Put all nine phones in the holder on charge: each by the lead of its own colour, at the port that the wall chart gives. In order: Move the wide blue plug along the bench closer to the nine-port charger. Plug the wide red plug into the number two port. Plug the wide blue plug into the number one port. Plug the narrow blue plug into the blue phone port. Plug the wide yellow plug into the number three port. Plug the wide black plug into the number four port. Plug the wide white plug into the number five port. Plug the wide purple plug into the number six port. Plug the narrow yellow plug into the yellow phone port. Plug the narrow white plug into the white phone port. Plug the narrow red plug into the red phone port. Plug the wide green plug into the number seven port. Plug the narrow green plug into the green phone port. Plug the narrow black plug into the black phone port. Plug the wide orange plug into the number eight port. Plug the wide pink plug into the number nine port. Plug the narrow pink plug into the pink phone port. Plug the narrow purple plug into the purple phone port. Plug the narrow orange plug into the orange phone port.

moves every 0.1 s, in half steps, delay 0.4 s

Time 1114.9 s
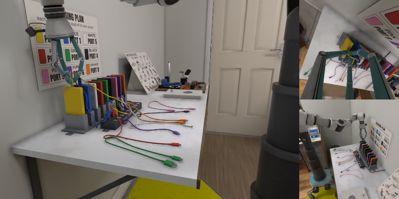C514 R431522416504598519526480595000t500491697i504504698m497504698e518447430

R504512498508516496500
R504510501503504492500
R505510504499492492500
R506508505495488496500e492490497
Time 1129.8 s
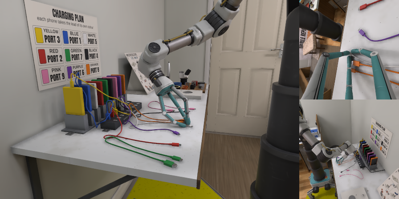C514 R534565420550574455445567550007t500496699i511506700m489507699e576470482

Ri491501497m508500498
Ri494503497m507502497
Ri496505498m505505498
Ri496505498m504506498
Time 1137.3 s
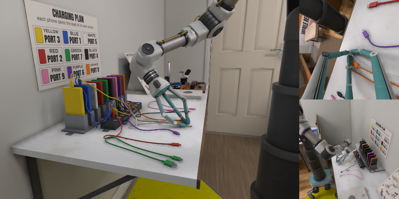C514 R533565421559574467436567536007t500493700i511504700m489504700e568472477

Ri493507498m505508498
Ri495508498m504509498
Ri495508498m505507498
hold
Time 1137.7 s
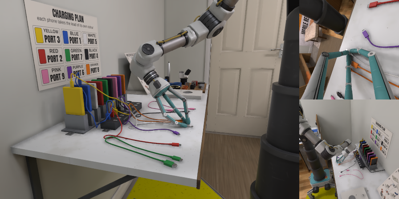C514 R533565421559574467436567536006t500493700i511504701m490504700e568472477

R500504503
hold
hold
R502504497
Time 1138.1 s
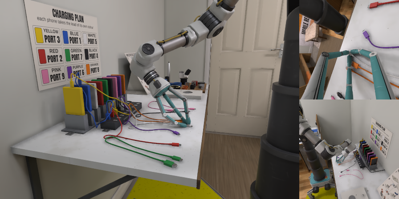C514 R534565420559574467436568536009t500493700i510507699m489508698e568472477

R503504490
R505504484
R504506481i500496501m503496501
Ri500492502
R504506491i499490501
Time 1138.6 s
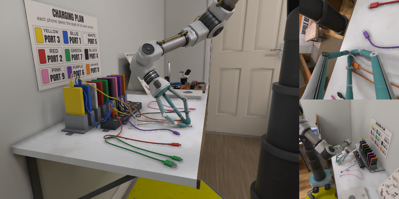C514 R534565420559574467436568536009t500493700i510508699m489508698e568472477

Rm503499501
Ri495499499m503499501
Ri494506498m503498501
Ri497509498m503498500
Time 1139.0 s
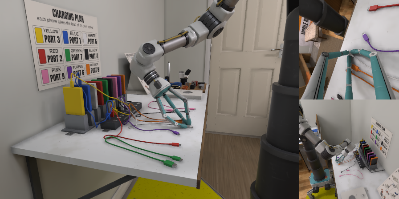C514 R534565418559574467436567537007t500493700i511501701m489504700e568472476

Ri500511499m503498500
Ri499510498m504498500
Ri498509500m503497500
hold
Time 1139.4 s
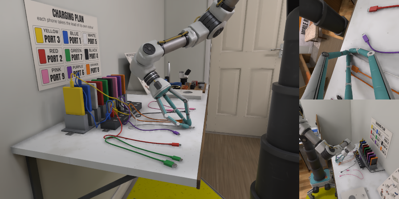C514 R534565417559574467436567536007t500493700i510504700m488502702e568472476

Ri495504502m503498500
Ri503509501m493504500
Ri504509500m495503499
Ri502508498m496504499
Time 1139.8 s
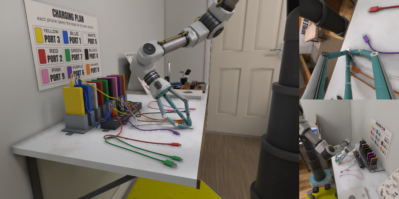C514 R534565417559574467436567536007t500493700i510507698m489500702e568472476

Ri503507499m497503500
Ri506507501m498501501
Ri509507503
Ri509505503m499501502
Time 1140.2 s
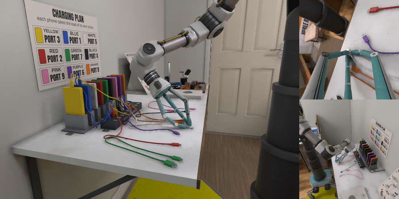C514 R534565417559574467436568536011t500493700i510509697m485502702e568472476

Ri509503503
Ri507501503
Ri504501503m499503501
Ri500501502
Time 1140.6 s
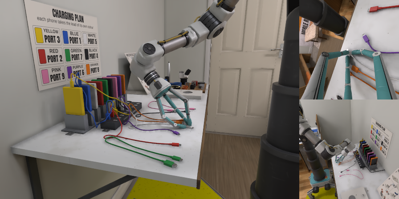C514 R534565417559574467436567536014t500493700i513510696m484502703e568472476

Ri497503502m499505500
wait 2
R505498504500514500500i500502500m501500500
R508492506500526500500i501501500m500499500
R510484507500536500500t500499500i502500500m500499500
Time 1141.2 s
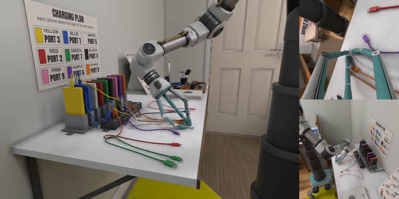C514 R534565417559574467436567536014t500493700i514507698m483503702e568472476

R512482507499540502500t500493500i505501500m497503499
R509480504499540502500t500488500i509505501m496507498
R511484506500538500500t500490500i507505501m499506498
R506488505500526500500i503502501
R505494504500514500500i499500500m502501499
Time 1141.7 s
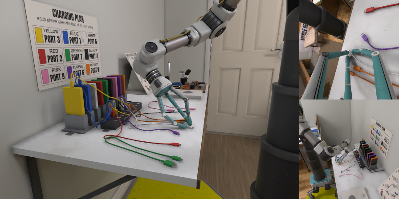C514 R534563417552574457443567547017t500491700i516508699m483503702e575471481

Ri497499500
Ri496498500
Ri496498500
R503502500i497498500
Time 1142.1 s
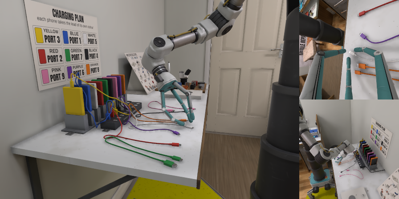C514 R535560417544574449452567556031t500481700i522513700m481509700e582469486

Rm501500500
hold
hold
R502502501
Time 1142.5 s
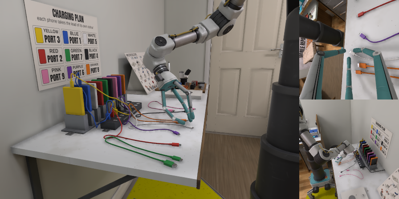C514 R535560417543574449452567557027t500481700i518511699m483509699e583469486

hold
Rt500507500i497498500m503498500
hold
Rt500507500
Rt500508499m501500500
Rt500508499
hold
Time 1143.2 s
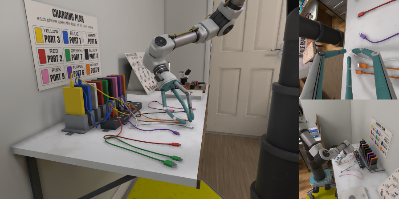C514 R535560417543574449452567557017t500487700i514508699m486508699e582469486

hold
hold
hold
hold
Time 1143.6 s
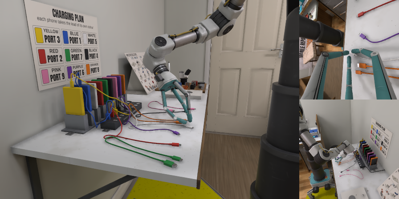C514 R535560417543574449452567557012t500494700i514508699m487508699e582469486

Rt500498501
hold
hold
Rt500499500
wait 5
R501508498500490500500e474502491
R500514497500478500500
R496520495500468500500
R495520496500468500500
R500520497500476500500
R500518500
hold
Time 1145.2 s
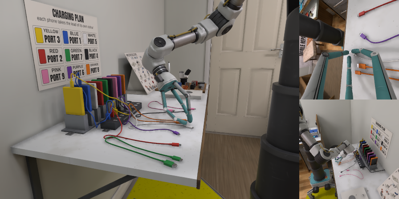C514 R535561417547574452448567553012t500493699i514508699m487508699e578470484

R502508501
hold
Ri499501501
Ri499502501m501502501
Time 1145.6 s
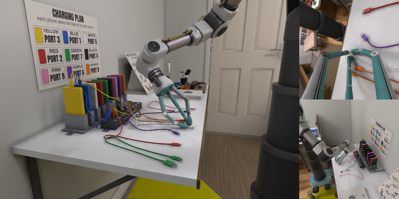C514 R534565417553574459442567546012t500493699i514507699m487508699e573471480

Ri494500501m506499501
Ri493499501m506500501
Ri492499500m507500501
Ri492500499m508500499
Ri492500497m510500498
Ri493502497m509501497
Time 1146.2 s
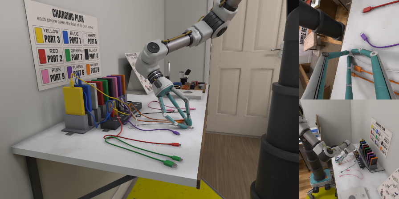C514 R534565417553574459442567546008t500493699i511506700m489506700e573471480

hold
hold
hold
hold
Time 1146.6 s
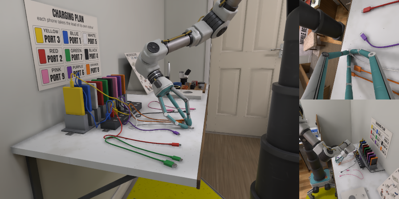C514 R534565417553574459442567546007t500493699i510505701m490505701e573471480

R502494501
R500484503
R499474504
R499474504
R500482503
hold
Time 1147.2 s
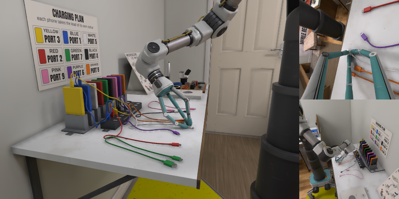C514 R534564417553574459442567546008t500493699i511507700m490507701e574471481

R502498501i502497500m496499500
hold
hold
Rt500495500
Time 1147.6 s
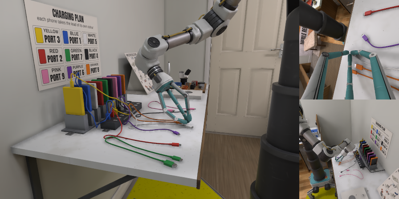C514 R534560417553574459442567546003t500493699i506508699m495506699e574470482

R503502500t500490500i506503500m495503500
Rt500488500i508505500m493504500
hold
Rt500497500
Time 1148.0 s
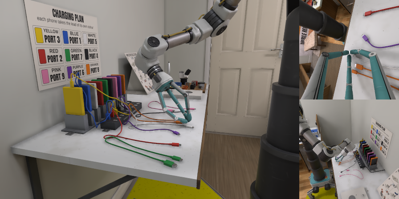C514 R534560417553574459442567546007t500492699i509505699m490506700e574470482

hold
hold
hold
R502502501
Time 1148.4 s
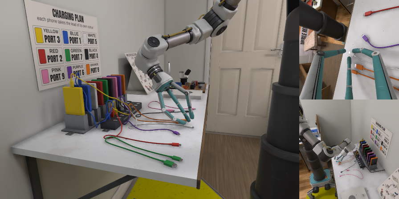C514 R534560417553574459442567546026t500480700i517510699m483510700e574470482

hold
hold
Rt500505501i497498500m503498500
hold
Rt500506500
Rt500508499
Rt500508499
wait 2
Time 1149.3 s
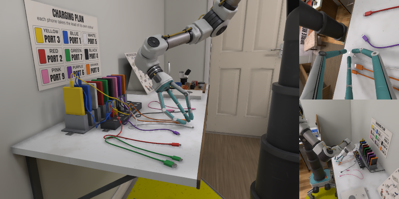C514 R534560417553574459442567546018t500486700i514508699m486508700e574470482

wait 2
R503514502500486500500
R506526502500476500500
R504532501500476500500
R503528500
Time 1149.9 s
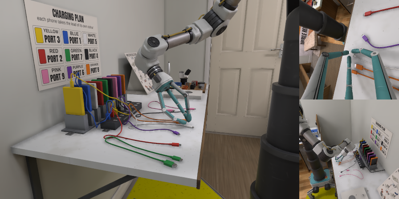C514 R534560417553574459442567546012t500494699i514508699m486508700e574470482

R504518501
hold
R503506502
Ri499503501m500503501
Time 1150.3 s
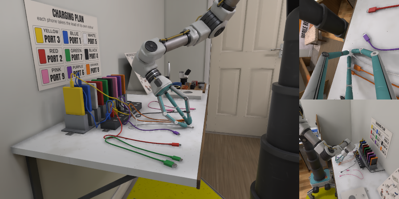C514 R534565418558574465437567539012t500494699i514507699m487507699e570472478

Ri499504502m500504501
R504504501i493502501m505503501
Ri492503501m508503501
Ri491503501m508503501
Ri491504500m510503500
Ri490504498m510504499
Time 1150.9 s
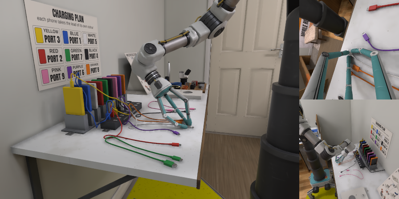C514 R534565418558574465437567538010t500494699i513506700m487506699e570472478

Ri491505497m512504497
hold
Rm509503498
hold
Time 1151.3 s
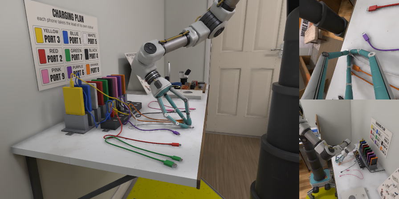C514 R534565418558574465437567538007t500494699i510505701m489505701e569472478

hold
R502496501
R502486501
R500478503i490503498
R499476504
R500482503
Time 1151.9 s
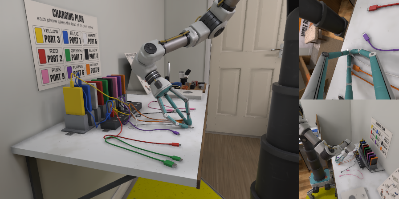C514 R534564418558574465437567538008t500494699i510508700m490507701e570472478

hold
hold
hold
hold
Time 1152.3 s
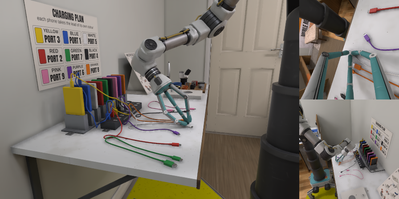C514 R534561418557574465437567539005t500494699i504510700m495509700e570471479

R506500499t500493500i506497500m494498499
R510500497t500488500i511500500m489500499
R510500497t500489500i512501500m489502500
hold
Rm498501500
hold
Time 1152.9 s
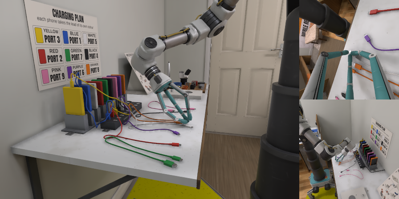C514 R534560418558574465437567539013t500487699i510508700m489507699e570470480

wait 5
Rt500505501i496497500m503498500
hold
Rt500506501i497498500
Rt500508499
Rt500507499
